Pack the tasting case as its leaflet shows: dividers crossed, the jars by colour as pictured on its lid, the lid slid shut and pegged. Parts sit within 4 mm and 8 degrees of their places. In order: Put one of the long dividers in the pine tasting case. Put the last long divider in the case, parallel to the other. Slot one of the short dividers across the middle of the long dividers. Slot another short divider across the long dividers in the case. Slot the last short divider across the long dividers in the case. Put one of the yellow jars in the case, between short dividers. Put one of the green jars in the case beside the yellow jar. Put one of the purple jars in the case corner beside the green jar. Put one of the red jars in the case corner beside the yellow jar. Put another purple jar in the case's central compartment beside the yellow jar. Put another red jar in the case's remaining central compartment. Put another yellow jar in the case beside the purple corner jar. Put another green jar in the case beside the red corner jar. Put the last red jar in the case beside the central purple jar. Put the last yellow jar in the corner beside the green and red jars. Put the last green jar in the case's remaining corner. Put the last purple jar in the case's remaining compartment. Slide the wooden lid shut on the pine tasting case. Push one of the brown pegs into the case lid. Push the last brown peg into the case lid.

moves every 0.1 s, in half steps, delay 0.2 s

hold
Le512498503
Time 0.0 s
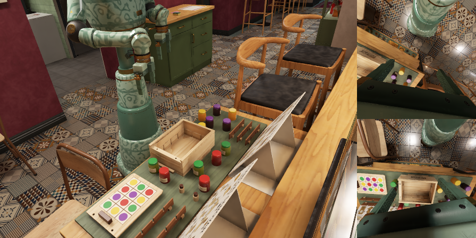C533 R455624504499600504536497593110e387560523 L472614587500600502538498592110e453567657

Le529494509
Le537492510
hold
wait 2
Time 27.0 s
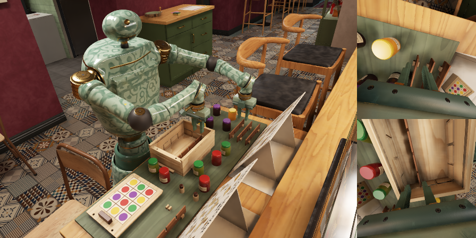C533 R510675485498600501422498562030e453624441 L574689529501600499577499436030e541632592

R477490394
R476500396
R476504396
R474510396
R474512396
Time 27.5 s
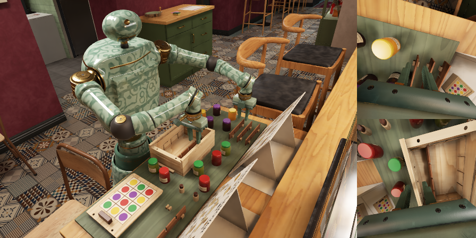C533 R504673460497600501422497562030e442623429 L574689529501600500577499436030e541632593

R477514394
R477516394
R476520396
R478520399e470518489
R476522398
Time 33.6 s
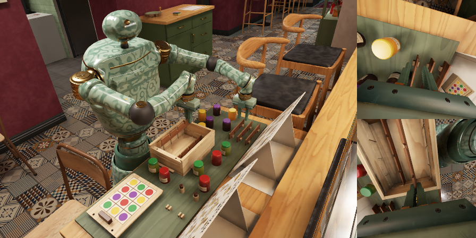C533 R500672501496600501422497562004e457620445 L574689529501600500577499436030e541632592

hold
hold
R500508500
R502516502
R503516505
R505510507
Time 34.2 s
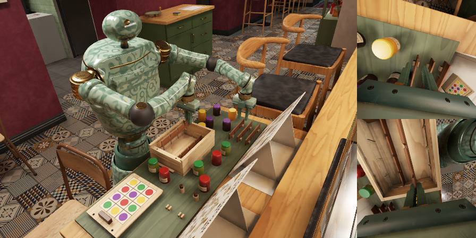C533 R500675502496600501422497562004e457622445 L574689529501600500577499436030e541632593

R503512505
R502522502
R500538500500502498500
R498550500500504498500e489544504
R498540502
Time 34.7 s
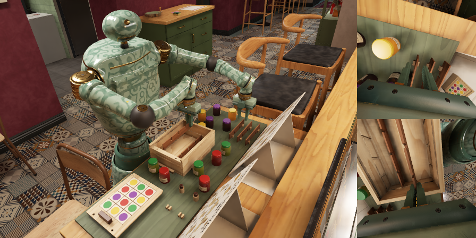C533 R501681502497600501422497562004e456626446 L574689529501600500577499436030e541632592

R498522502500500498500
R498508500500498498500
R500504500500496500500
R500502500502496500500
R500502500500496500500
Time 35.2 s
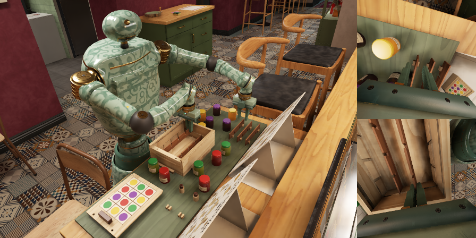C533 R501687502497600501422498563004e455631447 L574689529501600500577499436030e541632593

R500500500500498498500
R500500502500500498500
R500502502502502498500
R498506502
R500514500
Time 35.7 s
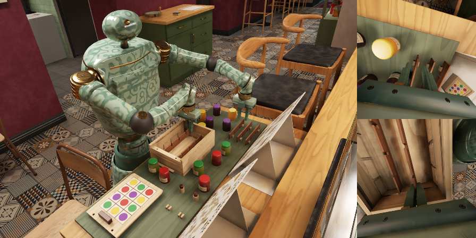C533 R501688502497600501421497562004e455632447 L574689529501600500577499436030e541632593

R500522500
R500520500
R500512502498500500500 L498502500
R498506502 L498512500
R495504503 L498524500
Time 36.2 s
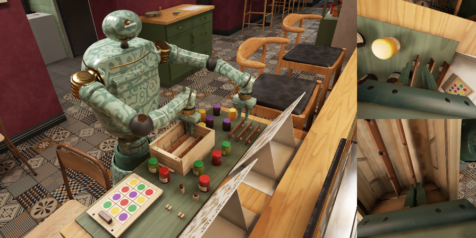C533 R501692502498600501422497562004e454635447 L574689529501600500577499436030e541633592

R498510502 L498528500
R498514500 L498528500498500498500
R500516500 L498522500
R500516500500500502500 L500514500
L500506500
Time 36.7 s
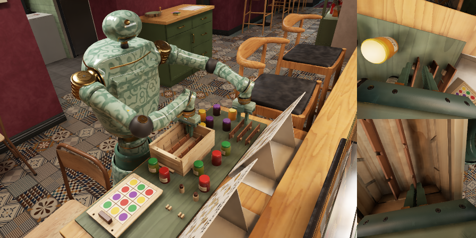C533 R500695502498600501422497562004e453636448 L574696529502600499577498436030e540635592

hold
hold
L500498502500500500470
hold
L498500500
hold
